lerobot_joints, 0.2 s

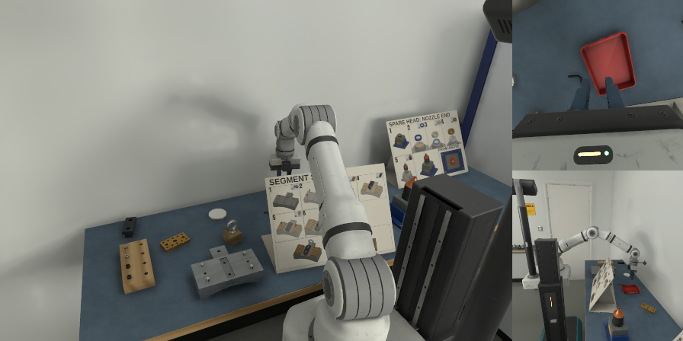R joints 107 56 63 0 60 0, -139 -668 116, 0 -1 -100, -96 29 0, 24. Torso joints 588. Base. Camera 429 362 806, -35 -81 -47, -92 40 0
{"j1.pos": 106.6, "j2.pos": 56.4, "j3.pos": 63.0, "j4.pos": 0.1, "j5.pos": 60.1, "j6.pos": -0.1, "grip.pos": 22, "t1.pos": 587.7, "forward.pos": 0.0, "left.pos": 0.0, "turn_left.pos": 0.0}

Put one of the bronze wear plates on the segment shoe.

{"j1.pos": 106.6, "j2.pos": 56.5, "j3.pos": 62.9, "j4.pos": 0.1, "j5.pos": 60.2, "j6.pos": -0.1, "grip.pos": 22, "t1.pos": 587.7, "forward.pos": -43.6, "left.pos": 0.2, "turn_left.pos": 0.9}
